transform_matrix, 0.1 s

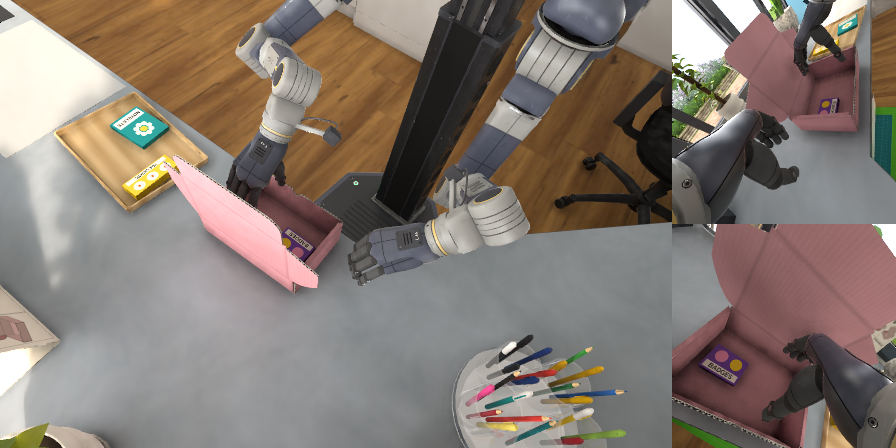R 505 -70 868, 0 0 -100, 99 11 0, 92, tips 15 -7 125, 21 101 126, 4 100 125, -12 100 122, -28 100 104. L 478 187 901, 10 -10 -99, -69 71 -14, 45, tips 15 -17 125, 21 -77 126, 4 -77 125, -12 -77 121, -28 -79 109. Base. Camera 807 282 1554, -45 -26 -86, -65 75 11
right matrix: -0.108 0.994 0.005 0.505 0.994 0.108 0.000 -0.070 0.000 0.005 -1.000 0.868; gripper: 0.092; thumb: 0.015 -0.007 0.125; index: 0.021 0.101 0.126; middle: 0.004 0.100 0.125; ring: -0.012 0.100 0.122; little: -0.028 0.100 0.104
left matrix: -0.714 -0.693 0.098 0.478 -0.700 0.707 -0.100 0.187 0.000 -0.140 -0.990 0.901; gripper: 0.045; thumb: 0.015 -0.017 0.125; index: 0.021 -0.077 0.126; middle: 0.004 -0.077 0.125; ring: -0.012 -0.077 0.121; little: -0.028 -0.079 0.109
base: 0.000 0.000 0.000

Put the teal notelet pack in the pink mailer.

right matrix: -0.108 0.994 0.002 0.507 0.994 0.108 -0.002 -0.116 -0.002 0.001 -1.000 0.869; ring: -0.012 0.101 0.122
left matrix: -0.714 -0.693 0.098 0.478 -0.700 0.707 -0.099 0.187 -0.001 -0.139 -0.990 0.901; index: 0.021 -0.077 0.125
